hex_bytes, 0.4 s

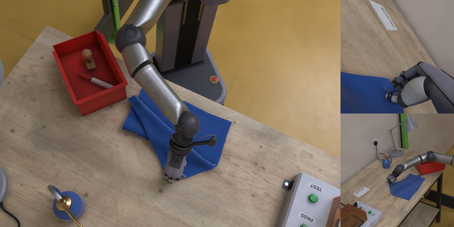R 80 1040 233, 0 100 0, -31 1 -95, 7, tips 12 26 105, 17 45 106, 3 45 106, -10 46 102. Camera 1054, 6 92 38, 100 -6 0

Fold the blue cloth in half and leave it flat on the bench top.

8087F47A1800800800FE580D8777D27FC7B07DC7FE7CD7E97FF7BF802
